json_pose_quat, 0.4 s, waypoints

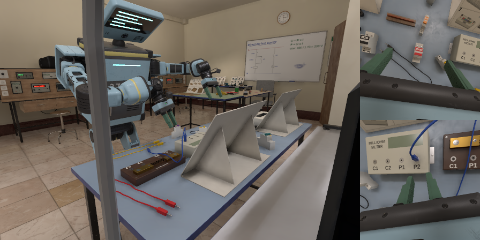R 432 48 143, 43 18 -88, 18 -98 -11, 26. L 414 447 244, 50 0 -87, 0 -100 0, 110. Base. Camera 1098 -587 390, -68 70 -24, 72 69 -1
{"right": {"position": [0.432, 0.048, 0.143], "rotation": [0.077, -0.967, -0.077, -0.230], "gripper": 0.026}, "left": {"position": [0.414, 0.447, 0.244], "rotation": [0.000, -0.966, -0.001, -0.259], "gripper": 0.110}, "base": [0.000, 0.000, 0.000]}

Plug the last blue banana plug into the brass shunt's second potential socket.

{"right": {"position": [0.384, -0.003, 0.157], "rotation": [0.108, -0.992, 0.033, 0.054]}, "left": {"position": [0.415, 0.447, 0.244], "rotation": [0.001, -0.966, -0.001, -0.259]}}
